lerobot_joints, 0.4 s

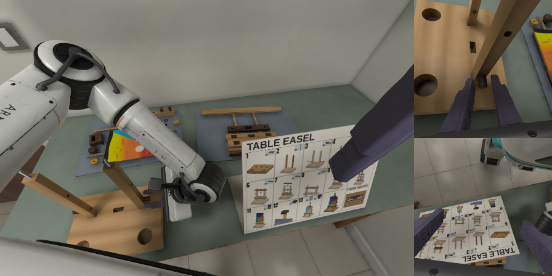R joints 116 42 -61 121 -45 115 -85, 252 -171 1222, 0 0 -100, 0 100 0, 128. L joints 91 9 -127 114 -94 98 -136, 302 217 858, 2 70 -72, 88 33 34, 28. Torso joints 399. Base. Head 10 50. Camera 146 13 1364, 63 11 -77, 17 -99 0
{"right_j1.pos": 116.3, "right_j2.pos": 42.3, "right_j3.pos": -60.6, "right_j4.pos": 121.2, "right_j5.pos": -44.6, "right_j6.pos": 115.3, "right_j7.pos": -84.9, "right_grip.pos": 100, "left_j1.pos": 90.9, "left_j2.pos": 9.1, "left_j3.pos": -127.5, "left_j4.pos": 113.6, "left_j5.pos": -93.8, "left_j6.pos": 98.5, "left_j7.pos": -135.9, "left_grip.pos": 22, "t1.pos": 399.3, "forward.pos": 0.0, "left.pos": 0.0, "turn_left.pos": 0.0, "pan.pos": 9.9, "tilt.pos": 49.9}

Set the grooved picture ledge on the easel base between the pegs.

{"right_j1.pos": 116.3, "right_j2.pos": 42.3, "right_j3.pos": -60.6, "right_j4.pos": 121.2, "right_j5.pos": -44.6, "right_j6.pos": 115.3, "right_j7.pos": -84.9, "right_grip.pos": 100, "left_j1.pos": 90.9, "left_j2.pos": 9.1, "left_j3.pos": -127.5, "left_j4.pos": 113.6, "left_j5.pos": -93.7, "left_j6.pos": 98.5, "left_j7.pos": -135.9, "left_grip.pos": 19, "t1.pos": 399.3, "forward.pos": 0.0, "left.pos": 0.0, "turn_left.pos": 0.0, "pan.pos": 10.0, "tilt.pos": 49.9}
